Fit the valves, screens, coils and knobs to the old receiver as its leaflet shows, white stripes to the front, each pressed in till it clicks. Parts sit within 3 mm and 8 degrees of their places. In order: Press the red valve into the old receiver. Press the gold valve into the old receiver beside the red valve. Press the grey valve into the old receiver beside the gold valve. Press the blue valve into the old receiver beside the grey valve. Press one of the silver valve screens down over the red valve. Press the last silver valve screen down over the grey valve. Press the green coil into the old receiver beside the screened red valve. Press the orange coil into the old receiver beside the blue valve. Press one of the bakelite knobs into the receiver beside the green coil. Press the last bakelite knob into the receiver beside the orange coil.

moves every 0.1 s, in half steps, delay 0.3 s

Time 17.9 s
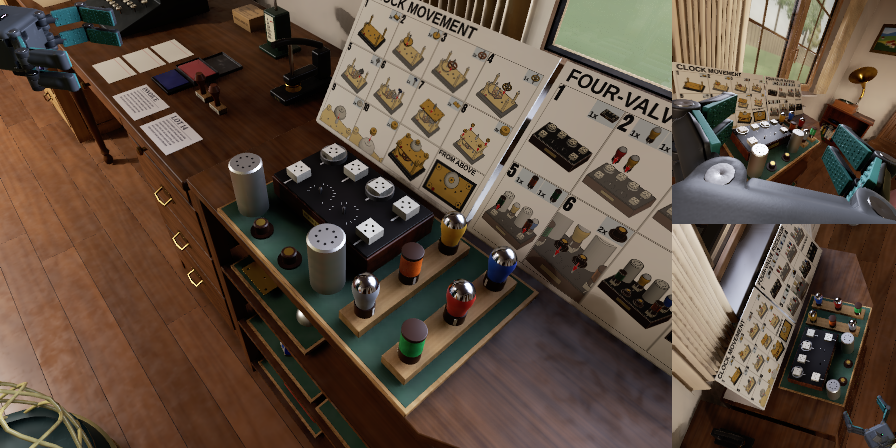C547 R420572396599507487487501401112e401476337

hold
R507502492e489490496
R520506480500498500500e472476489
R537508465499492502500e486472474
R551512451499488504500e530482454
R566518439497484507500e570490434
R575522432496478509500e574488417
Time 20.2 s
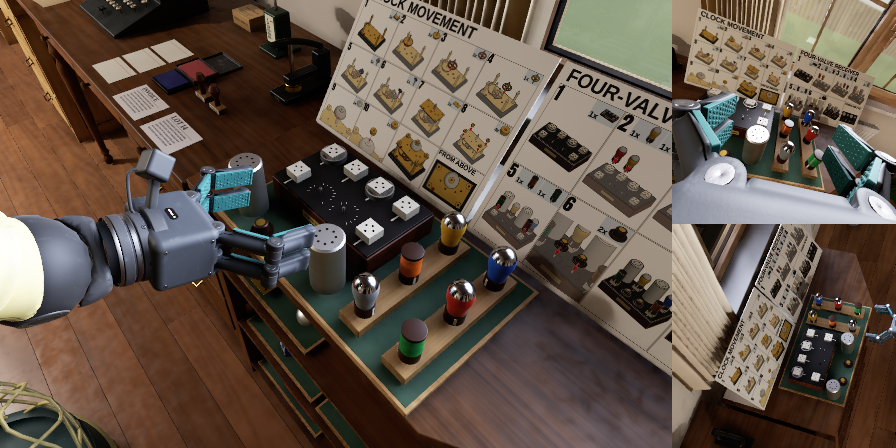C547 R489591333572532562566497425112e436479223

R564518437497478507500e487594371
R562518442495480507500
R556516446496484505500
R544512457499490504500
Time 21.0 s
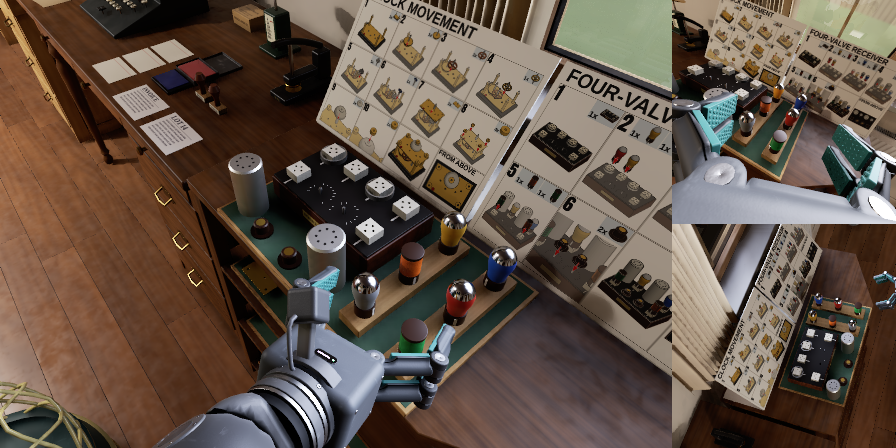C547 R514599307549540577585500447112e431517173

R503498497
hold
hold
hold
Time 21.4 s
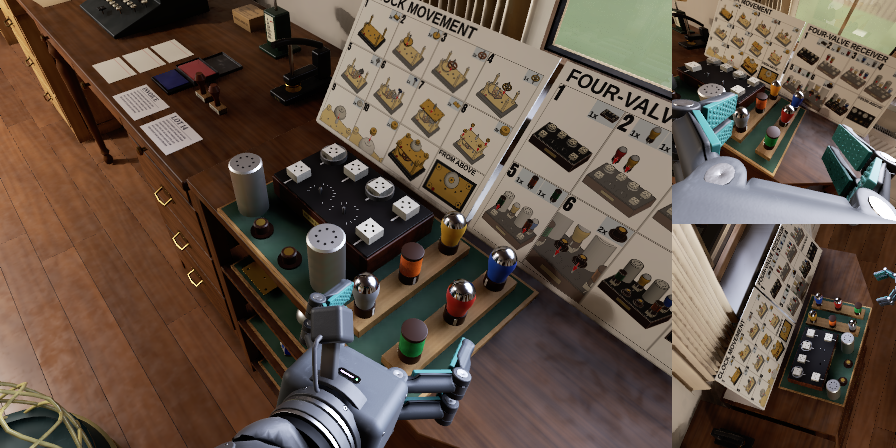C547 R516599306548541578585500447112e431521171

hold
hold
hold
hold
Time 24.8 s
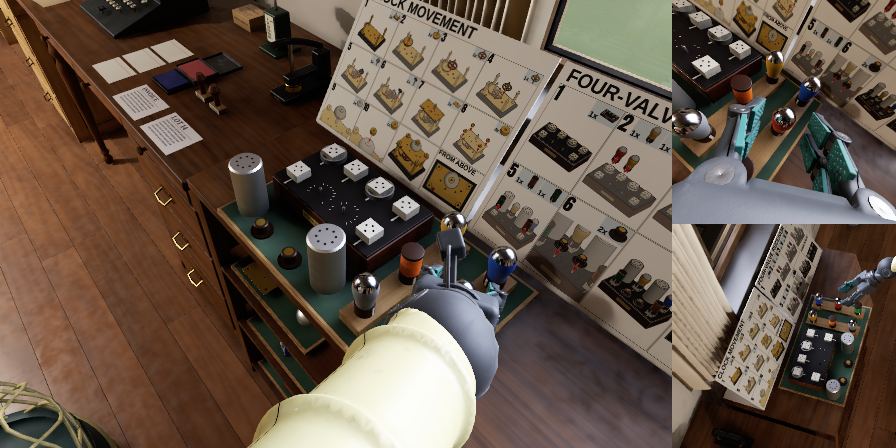C547 R539621331531567567591500458058e460519212

R504512508
R502508505
R499504502
hold
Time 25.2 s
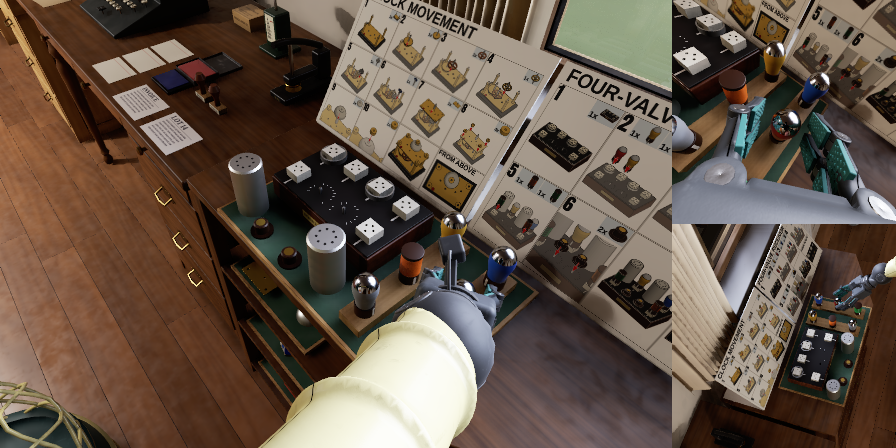C547 R541627335531567567591500458058e462522216

hold
hold
R500498500500500500460
R500498500500500500460
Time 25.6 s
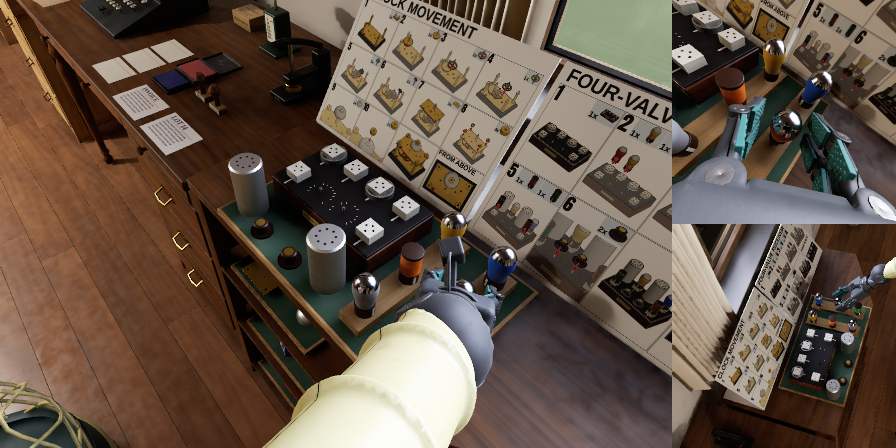C547 R541628335532567567591500458058e463523216

R499498502500500500460
R497500501500500500460
R497500501
hold
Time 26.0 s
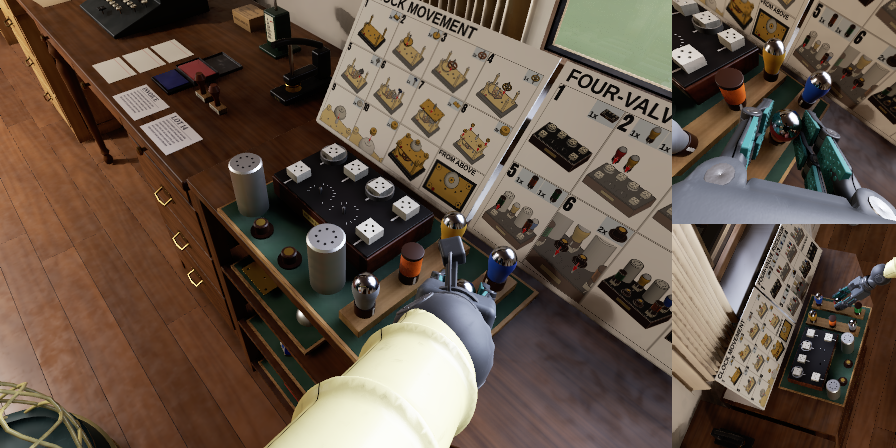C547 R541627335531567567591500458035e463523216

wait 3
R499488502
R499476502
R499464502
R497456503500502500500e487472500
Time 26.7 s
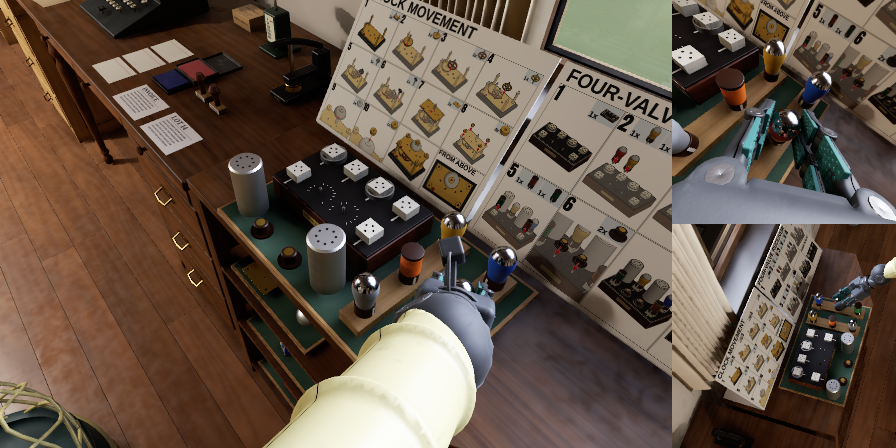C547 R541627335531567567591500458035e462522216

R493442512500506500500e481446516
R486432525500512500500e475416544
R473430543498516499500
R463438559498520499500
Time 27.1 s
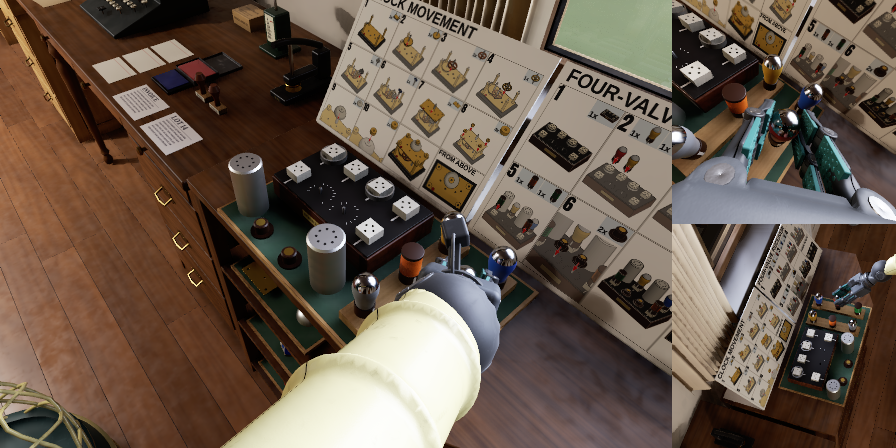C547 R540618336533567567590500456035e459515217

R459452568498522499500
R459466568498520499500
R459474570500520500500e451420635
R452480576500524500500e447432640
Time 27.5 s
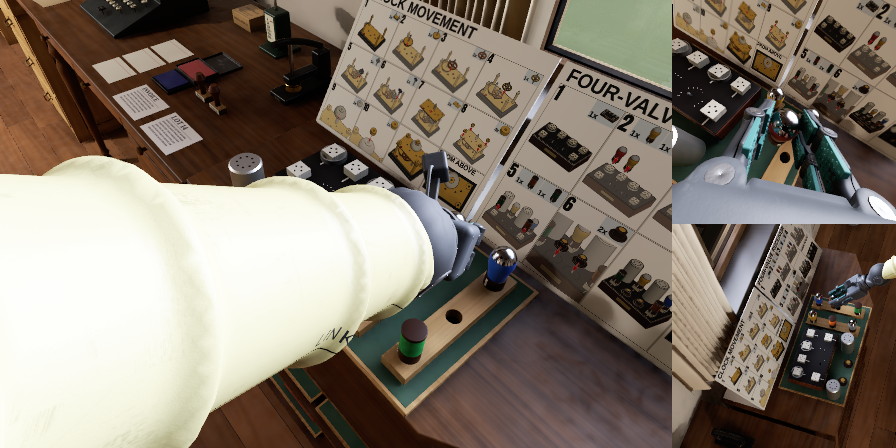C547 R533605347542567562583500444035e451491238

R448486583498524499500e443442647
R445490590498526499500e439452652
R444494592500526500500e436466647
R445498590500526500500e435478638
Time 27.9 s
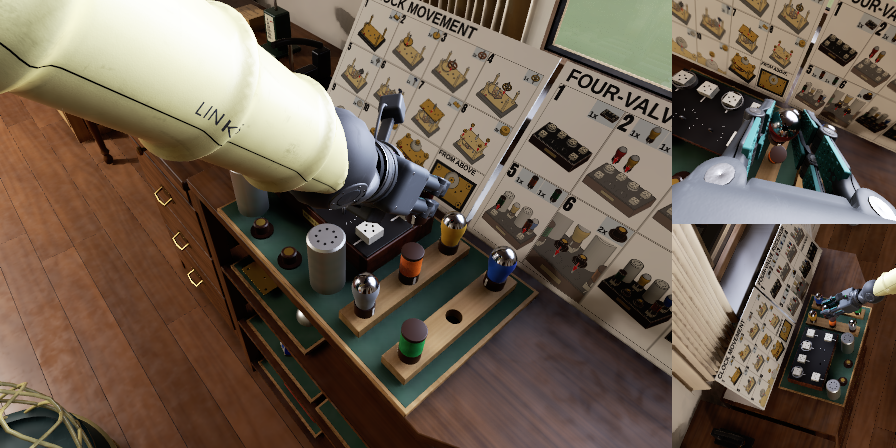C547 R524601363551567554573500431035e441476267

R445500588501524498500e434486631
R445500588501524498500e432494624
R445502590500526500500e433502616
R445506588500526500500e440512603
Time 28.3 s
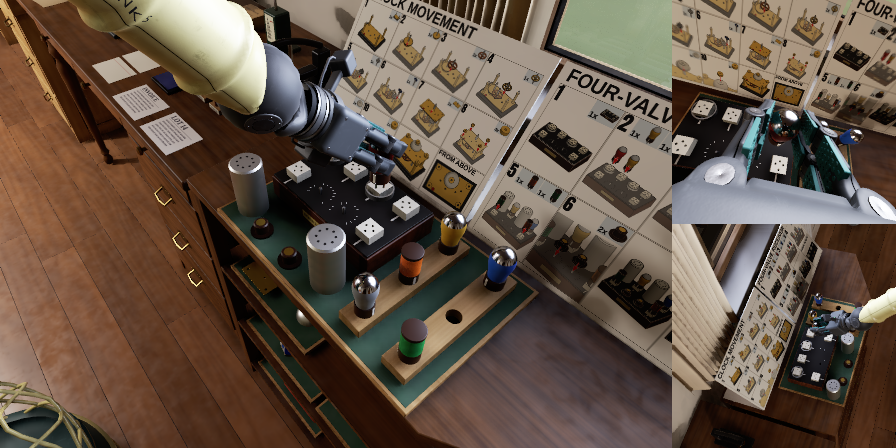C547 R512600383560567543558500419035e427471298

R448510583500522500500e452518587
R454514572500518500500e455520579
R460516560500514500500
R471522543500508500500
